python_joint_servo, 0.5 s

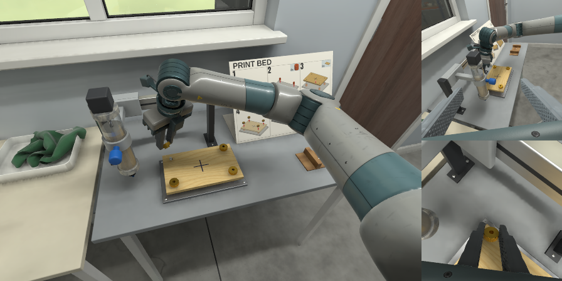R joints 76 20 -72 105 -114 91 48, 629 11 107, 27 20 -94, 52 -86 -3, 27. L joints 23 66 30 130 -55 83 -10, 402 311 391, 37 -82 -44, -91 -41 0, 110. Torso joints 604. Base. Head -14 44. Camera 134 -17 573, 70 -17 -70, -24 -97 0
right.servo_j([1.325, 0.355, -1.261, 1.826, -1.982, 1.590, 0.839])
right.gripper.move(0.027)
left.servo_j([0.405, 1.154, 0.515, 2.262, -0.953, 1.440, -0.171])
left.gripper.move(0.110)
torso.move(0.604)
base.move(0.000, 0.000, 0.000)
head.move(-0.243, 0.767)

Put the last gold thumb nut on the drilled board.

right.servo_j([1.180, 0.553, -1.222, 2.087, -2.234, 1.252, 0.745])
right.gripper.move(0.017)
left.servo_j([0.404, 1.154, 0.515, 2.261, -0.953, 1.441, -0.172])
